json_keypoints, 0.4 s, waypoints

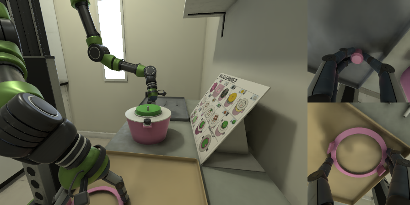R 538 -392 18, 0 0 -100, -76 -65 0, 125, tips 0 -71 145, 12 71 147, -12 70 146. L 518 199 26, -3 7 -100, 43 -90 -8, 14, tips 0 15 146, 12 -16 147, -12 -15 147. Base. Camera 727 -580 336, -24 93 -29, 97 25 -1
{"right": {"points": [537.9, -391.6, 138.3, 593.0, -345.1, 18.1, 482.8, -439.0, 18.5], "thumb": [0.0, -71.3, 145.4], "index": [11.5, 70.5, 146.5], "middle": [-11.5, 70.5, 146.4]}, "left": {"points": [521.2, 190.4, 146.1, 524.8, 183.6, 25.1, 510.4, 214.0, 27.7], "thumb": [0.0, 15.2, 146.3], "index": [11.5, -16.2, 147.2], "middle": [-11.5, -15.1, 147.3]}, "base": [0.0, 0.0, 0.000]}

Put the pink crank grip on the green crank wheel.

{"right": {"points": [537.8, -388.6, 164.8, 586.7, -347.2, 44.6, 488.6, -430.7, 45.0], "thumb": [0.0, -58.8, 149.1], "index": [11.5, 59.8, 149.4], "middle": [-11.5, 59.7, 149.6]}, "left": {"points": [521.4, 190.5, 152.4, 522.0, 189.9, 31.9, 513.5, 207.9, 33.5], "thumb": [0.0, 6.7, 142.0], "index": [11.5, -10.3, 144.8], "middle": [-11.5, -8.9, 144.2]}, "base": [0.1, -0.1, 0.000]}
